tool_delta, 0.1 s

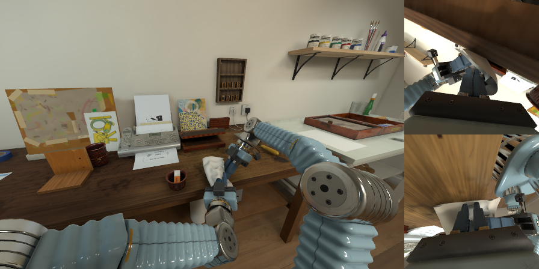R 94 371 447, -54 81 -24, 41 0 -91, 14. L 75 345 398, 19 1 98, -97 18 18, 6. Camera 390, 0 40 92, 100 0 0

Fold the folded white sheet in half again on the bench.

R500500501500500500499 L501499501499501493495
